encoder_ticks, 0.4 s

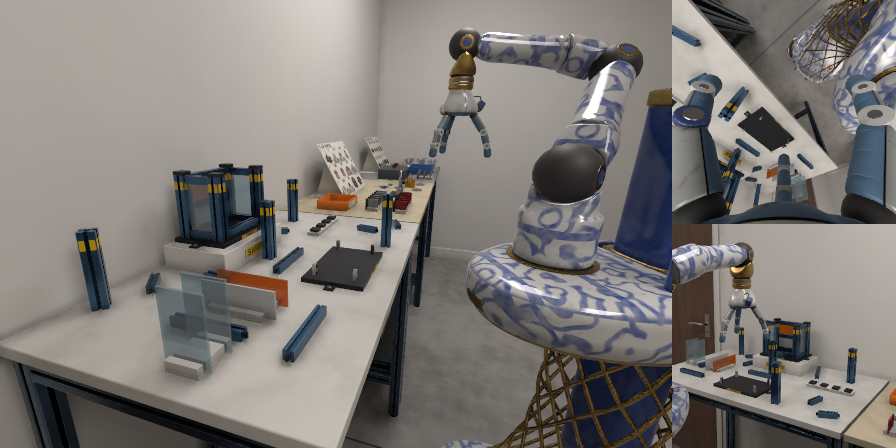R joints -34 -54 -59 117 -44 96 -105, 159 -285 294, 0 0 -100, 1 100 0, 142, tips 0 -81 147, 70 40 147, -70 40 147. Torso joints 593. Base. Camera 538 603 355, -8 -96 -28, -100 8 1
1658,1430,1376,3380,1543,3142,848,142,0,-81,147,70,40,147,-70,40,147,593,0,0,2048

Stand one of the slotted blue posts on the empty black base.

1516,1469,1221,3334,1504,3049,908,114,0,-66,147,54,31,147,-54,31,147,593,0,0,2048
